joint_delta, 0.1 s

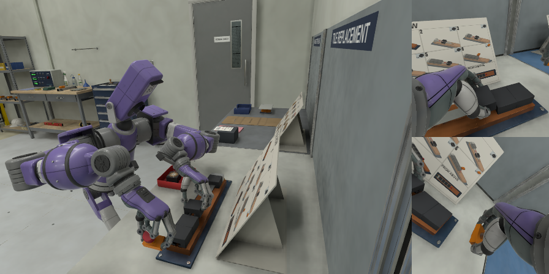R joints 142 50 -94 79 85 -65 7, 666 -275 125, 6 -16 -98, 93 36 0, 44, tips 15 16 124, 24 75 125, 6 75 126, -10 43 55. L joints 114 18 -73 104 33 -88 107, 604 -69 75, 28 -42 -86, -93 -35 -13, 50, tips 15 -14 125, 24 -80 125, 6 -79 125, -10 -43 56. Torso joints 291. Base. Camera 1081 -535 561, -62 70 -35, 76 65 -5

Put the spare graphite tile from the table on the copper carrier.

R500500500500500500500485t502525495i498486497m499488496r500500500 L484506496502492513499485t501479496i499510499m500511497r500499499 B500500500
